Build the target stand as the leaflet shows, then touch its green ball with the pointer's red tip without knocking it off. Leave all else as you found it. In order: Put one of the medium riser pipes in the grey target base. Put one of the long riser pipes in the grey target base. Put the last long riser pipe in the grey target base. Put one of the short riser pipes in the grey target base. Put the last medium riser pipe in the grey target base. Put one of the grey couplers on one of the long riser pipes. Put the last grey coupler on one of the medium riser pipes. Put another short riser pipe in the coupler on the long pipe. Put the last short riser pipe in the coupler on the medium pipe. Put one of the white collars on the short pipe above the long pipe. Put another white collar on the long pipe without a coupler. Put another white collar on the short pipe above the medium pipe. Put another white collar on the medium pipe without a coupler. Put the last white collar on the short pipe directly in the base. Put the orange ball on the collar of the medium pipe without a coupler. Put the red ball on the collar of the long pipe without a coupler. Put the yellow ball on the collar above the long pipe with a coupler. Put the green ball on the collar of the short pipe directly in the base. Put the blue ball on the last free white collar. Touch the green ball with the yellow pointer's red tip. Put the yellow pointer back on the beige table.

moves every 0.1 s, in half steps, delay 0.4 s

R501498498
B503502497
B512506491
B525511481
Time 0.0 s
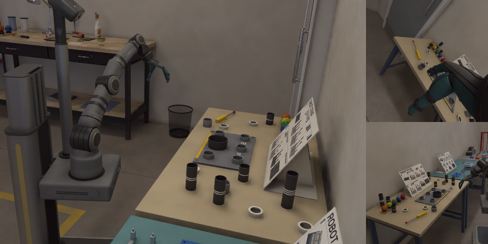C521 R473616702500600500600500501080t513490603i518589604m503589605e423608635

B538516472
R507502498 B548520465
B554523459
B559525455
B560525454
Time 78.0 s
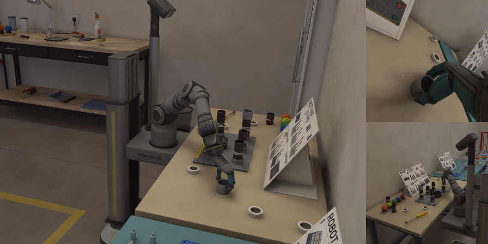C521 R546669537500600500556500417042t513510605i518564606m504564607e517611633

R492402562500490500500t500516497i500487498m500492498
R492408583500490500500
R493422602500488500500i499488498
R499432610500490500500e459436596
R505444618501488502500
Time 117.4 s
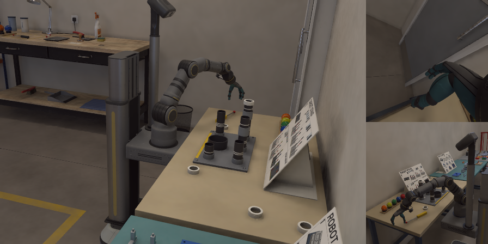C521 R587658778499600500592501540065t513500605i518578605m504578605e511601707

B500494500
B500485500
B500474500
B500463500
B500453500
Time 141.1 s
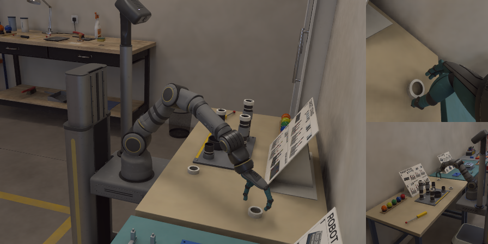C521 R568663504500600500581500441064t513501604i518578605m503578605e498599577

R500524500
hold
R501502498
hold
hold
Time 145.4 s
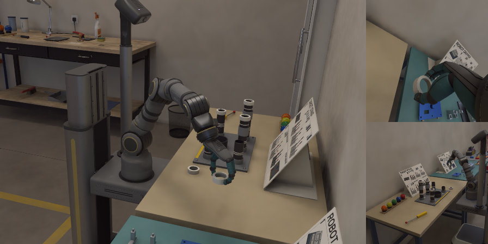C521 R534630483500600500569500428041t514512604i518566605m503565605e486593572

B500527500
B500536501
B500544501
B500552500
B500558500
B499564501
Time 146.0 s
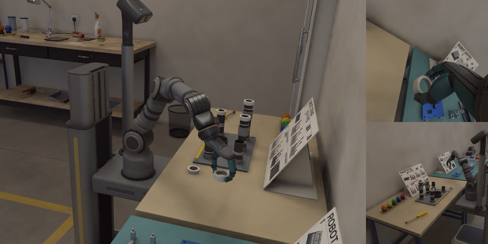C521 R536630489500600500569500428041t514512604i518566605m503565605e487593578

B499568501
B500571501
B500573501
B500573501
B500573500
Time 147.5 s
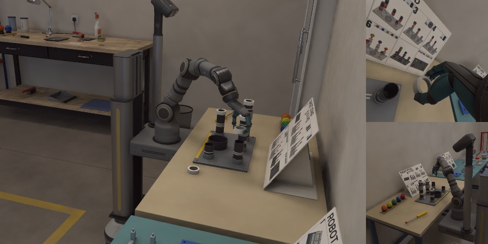C521 R564630585500600500569500428041t514512604i518566605m503565605e515593675

hold
Rt500517497m501494499
hold
hold
R496516493
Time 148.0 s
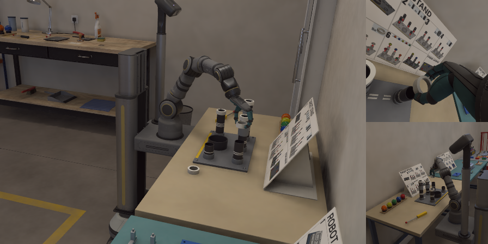C521 R567630594500600500570500428041t514512604i518566605m503565605e517593682

R494530486500502500500
R494544486
R496542493
R499530498
hold
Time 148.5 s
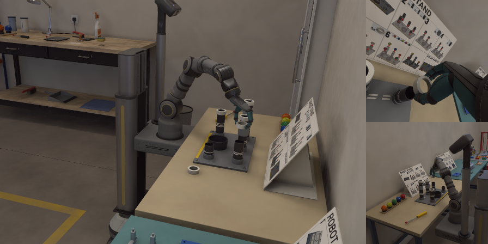C521 R566631593500600500570500428041t513512604i518566605m504566605e517593682

hold
R500500500
hold
R500502500
R503512503
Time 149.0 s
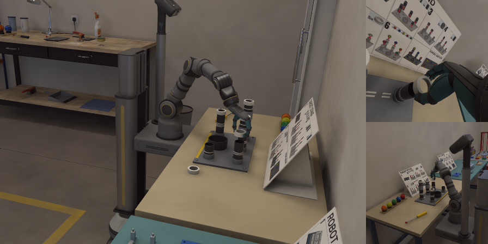C521 R566638591500600500569500428041t513512604i518566605m504566605e518594681

R505526506
R504532507
R503530505
R501526502
R501526498
R499524498
R499524498
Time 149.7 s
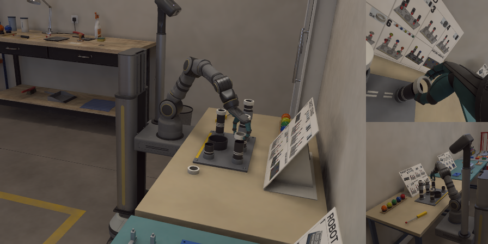C521 R566643592500600500569500428041t513512604i518566605m504566605e517593682

R500516500
Rt502517497
hold
hold
R502500501t501509499i499495499m500497499
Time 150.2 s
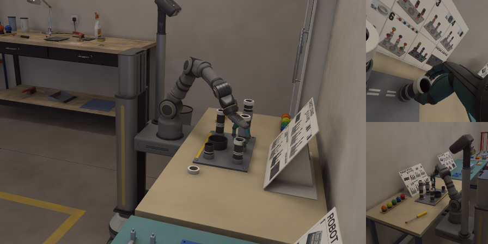C521 R566648592500600500569500428041t513512604i518566605m504566605e518593682

Rt499500500i500500501m500500501
Rt500499500i500501500m500501500
R500500500t500498500i500501500m500502500
Rt500498500i500502500m500502500
Rt500498500i500503500m500503500
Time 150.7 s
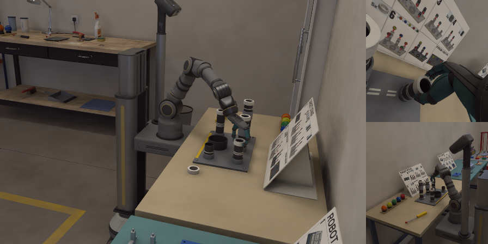C521 R566648592500600500569500428042t513512604i518566605m504566605e518593682

Rt500493500i500508500m500508500
R500494500t500492500i500509500m500509500
R497478497500502500500
R485460494500506500500
R456454479500512500500
R423462465500518500500
R397478453500522500500
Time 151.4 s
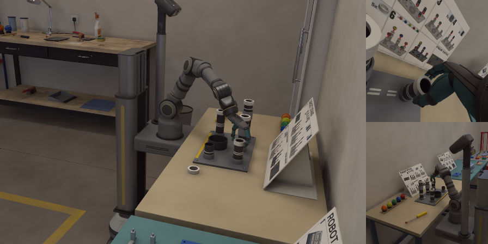C521 R566648592500600500569500427059t513503604i518576605m504575606e518593682

R386492448500522500500
R384508447499522502500
R386522448499520502500
R392540450500520500500
R399556454500520500500
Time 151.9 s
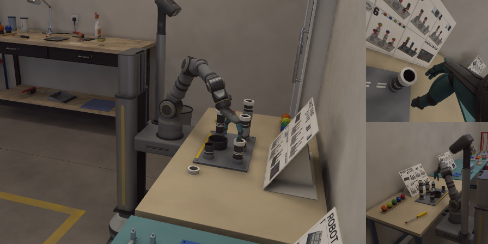C521 R552640586500600500560500420064t513501604i518578605m504577605e514592680

R416576461500518500500e506516466
R434586470499516502500
R458582481499512502500
R479566492
R492540498498504499500
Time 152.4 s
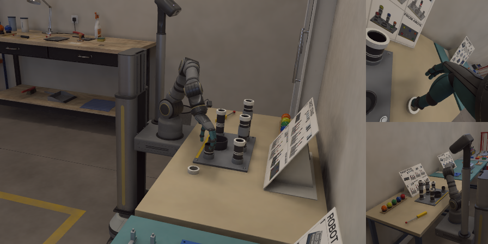C521 R529647575500600500548500412064t513501604i518578605m504577605e512593675

hold
hold
hold
hold
hold
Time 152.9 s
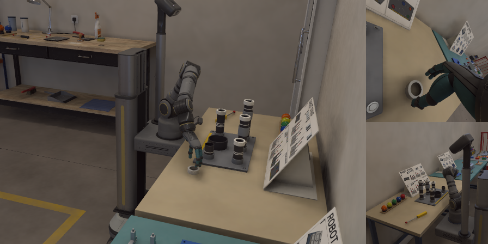C521 R519663571500600500540500408064t513501604i518578605m504577605e513596669

R503518497
R504536495
R503544497
R502538499
R502524501
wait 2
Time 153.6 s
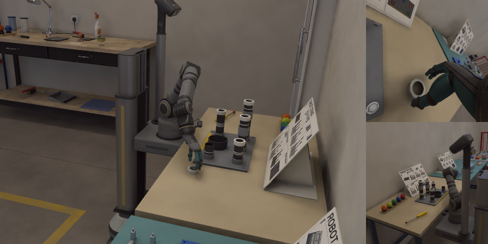C521 R520667571500600500540500408064t513501604i518578605m504577605e513598668

hold
R500500500t500504500i500498500m500497500
R500502500t500509500i500492500m500492500
Rt500513500i500489500m500488500
Rt500512500i500489500m500488500
Rt500511500i500489500m500488500
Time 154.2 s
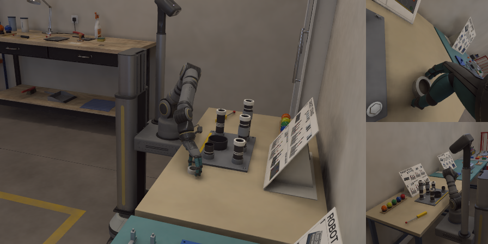C521 R520671571500600500540500408063t513501604i518577605m504577605e513598667

R502496501t500499500i500497500m500496500
R502478501t500506499i500497499m500499499
R503454503500498500500t500514498i499495499m500498498
R509426513500492500500t501519497i499492499m500497498
R518412530502486501500t501517498m500495499
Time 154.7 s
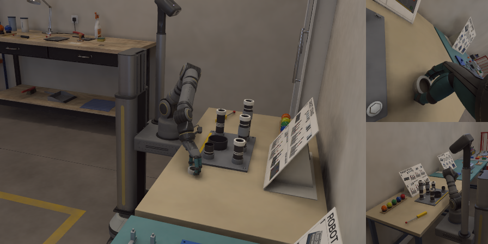C521 R520672571500600500540500408042t513511605i518566606m503565606e513598667

R529406550500482500500t501517497i500488498m500492498
R541412568500478500500
R549424583500476500500
R554438593502474501500m501493499
R556456595502472501500
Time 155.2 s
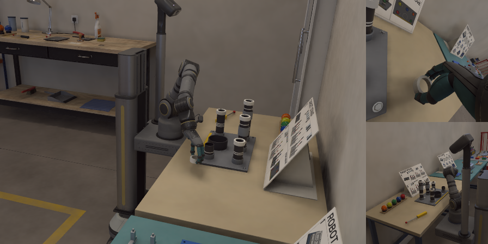C521 R522656575500600500546500411041t513513604i518567605m503566605e510593674

R552474592502472501500
R539502568502476501500
R524524540502484501500
R510526515502492501500
hold
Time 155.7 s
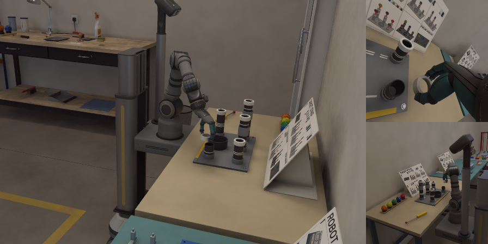C521 R534643595500600499563499422040t513513604i519566605m503566605e497586690

R502504501
hold
hold
R498514499
R496526501501500498500
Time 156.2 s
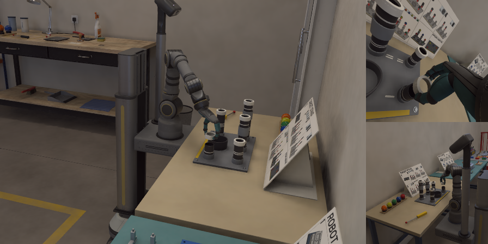C521 R537646601500600500569500427040t513513604i519566605m503566605e493586691

R496532501
R498530501
R500526500
R500526500
R501524498
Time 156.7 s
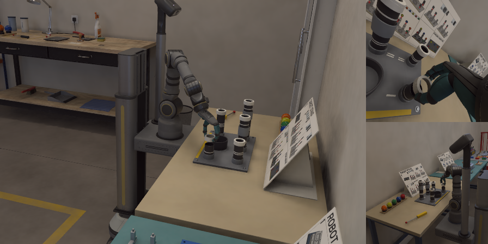C521 R536650601501600500569500427040t513513604i519566605m503566605e494586691

R502524499
R502516501
hold
R500502500
hold
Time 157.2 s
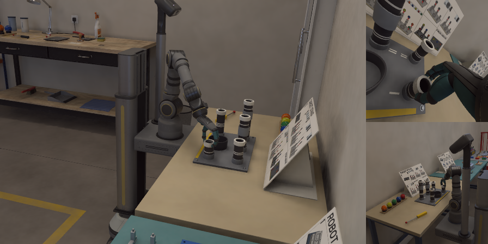C521 R536656601501600500569500427040t513513604i519566605m503566605e496586690

hold
R500500500t501513498i499492499m500495499
R502498501t500504500i499497500m500498500
Rt500499500i500501500m500501500
Rt500499500i500501500m500501500
R501500498t500498500i500502500m500502500
Rt500498500i500502500m500502500
Rt500495500i500506500m500506500
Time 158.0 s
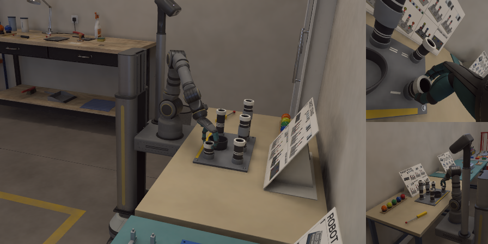C521 R536657601501600500569500427041t513512604i518566605m503566605e496586690

R500496500t500491500i500509500m500510500
R502476501
R504450501502498501500i499505500
R507418504
R513396512502496499500
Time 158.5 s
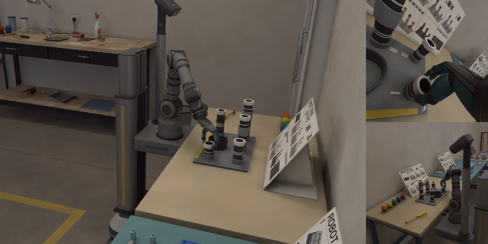C521 R536657601501600500569500427050t513508605i519571605m503571606e496586690

R524384524502496499500
R536384535505496497500
R551394548505494497500
R562406560505494497500
R573422571505494497500
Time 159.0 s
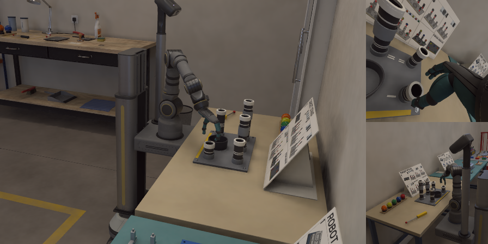C521 R537644602501600501570500428064t513501605i518578605m503578606e492586692

R581436580506494495500
R586452585506492495500
R589464588506492495500
R591476589506492495500
R593484589506492495500
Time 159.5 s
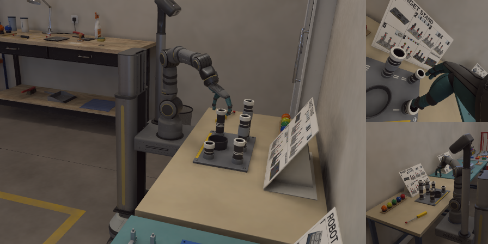C521 R548621613503600504572501431064t513501605i518578605m503578606e488586695

R593494589506492495500
R594498592506492495500
R594504592506494495500
R594510592505494497500
R592516591505494497500
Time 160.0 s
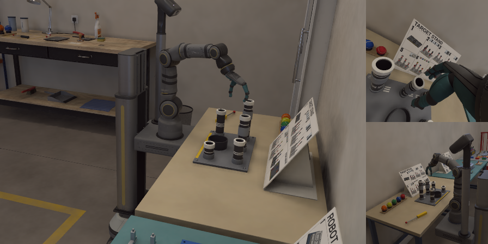C521 R568612634506600508576501435064t513501605i518578605m503578606e488586696

R592520591506492495500
R592524591506492495500
R591526589506492495500
R589530588506494495500
R589532586506494495500
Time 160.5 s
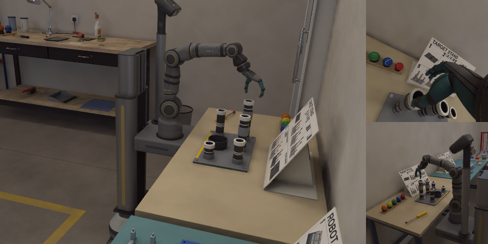C521 R592614658507599512580502440064t513501605i518578605m503578606e497586696

R589536588506494495500
R589538586506494495500
R587542586506494495500e571526521
R587544586506492495500
R586548585506492495500
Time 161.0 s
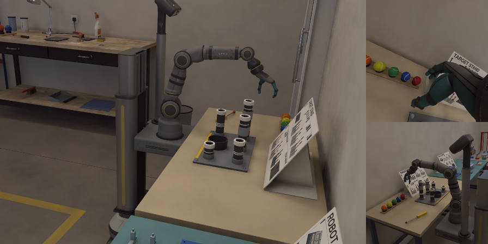C521 R612621678510598517583502444064t513501605i518578605m503578606e510588697

R584552583506492495500
R583556580506494495500
R581560580506494495500
R576566574506494493500
R568570566506492493500
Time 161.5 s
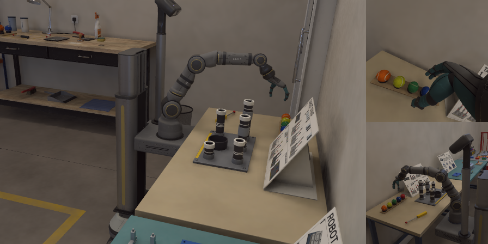C521 R632631699511597521586502449064t513501605i518578605m503578606e527596702

R551566548
R531556530504494495500
R515534513
R505514504
hold
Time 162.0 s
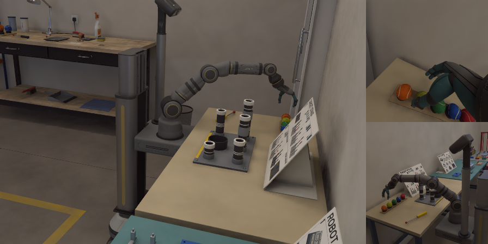C521 R649645716513596526589501454064t513501605i518578605m503578606e542610707

hold
hold
hold
hold
R499498498
R497498497
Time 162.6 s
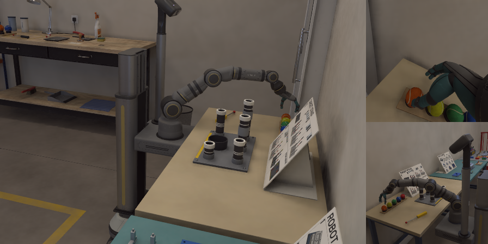C521 R652651719514595527590500455064t513501605i518578605m503578606e543611708

hold
R499498498
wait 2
R495518503
R493538504
R493554504
R496556501
R498548499
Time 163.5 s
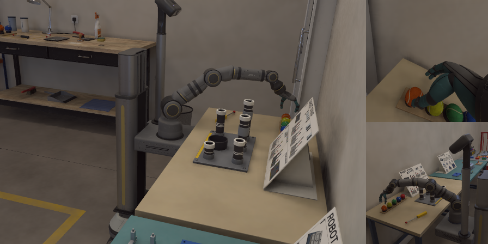C521 R652651719514595527590500455064t513501605i518578605m503578606e543611708

R500536500
R501520498
hold
R499500498
hold
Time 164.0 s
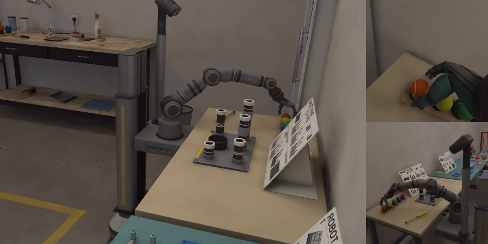C521 R651663720514595527590500456064t513501605i518578605m503578606e542610709

hold
R500500500t500503500i500498500m500498500
R500502500t500508500i500492500m500492500
Rt500512500i500489500m500488500
Rt500512500i500489500m500488500
Rt500511500i500489500m500488500
R501496498t500497500i500488500m500487500
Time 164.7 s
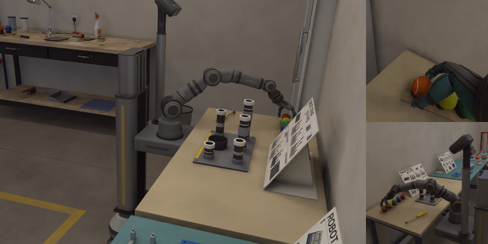C521 R651664720514595527590500455064t513501605i518578605m503578606e542610709

R501476496t500503499i500498499m500499499
R497452495t501512499i500496499m501500498
R491422487499504502500t501522497i500496498m501501498
R483404474497506503500i500493499m501498499
R471396456497508503500t501518497i499489498m500493498
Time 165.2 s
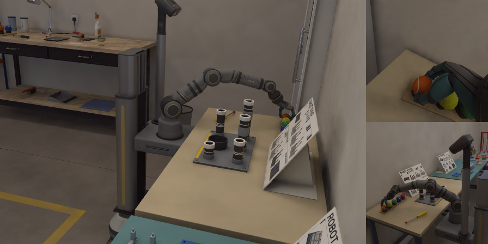C521 R651664720514595527590500455043t513507605i518563606m503562607e542611709

R461400441496510505500i499487498m500492498
R450410427496510505500
R447420418494510505500m500492499
R441430410494510505500
R438438407494510505500
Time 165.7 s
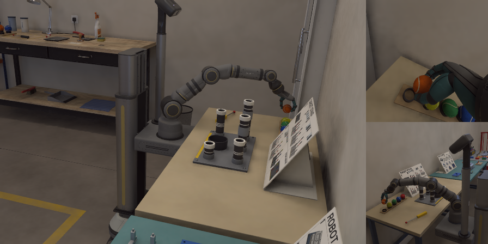C521 R648646715513596525588500452042t513512604i518566605m503566605e538605706

R434444404494512505500
R435450402494510505500
R433456399496510505500
R434462397496510505500
R432464397496510505500
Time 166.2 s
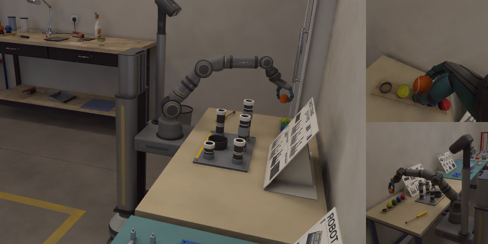C521 R635629695512597521584501445041t513511604i518566605m503565605e527596701

R432468397494510505500
R430472396494510507500
R432476397494510505500
R431480394494512505500
R431484394494512505500
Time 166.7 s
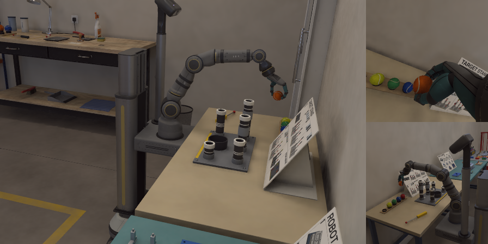C521 R620620672511598517579502438041t513511604i518566605m503565605e517591696

R431486394496510505500
R431490394496510505500
R431494394494510505500
R429498394494512505500
R431502394494510505500
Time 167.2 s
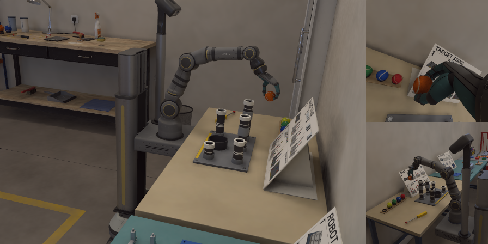C521 R604615648508599512573502432041t513511604i518566605m503565605e511589692

R431506394494512505500
R430512396494512505500
R430518396494512507500
R432528397494512507500
R437540401494512505500
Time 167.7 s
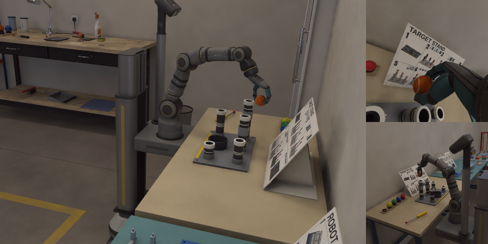C521 R588614624506600508567502426041t513511604i518566605m503565605e510589688

R442554412494512505500
R451564425494512505500
R466566451494510505500
R481560472
R493538490
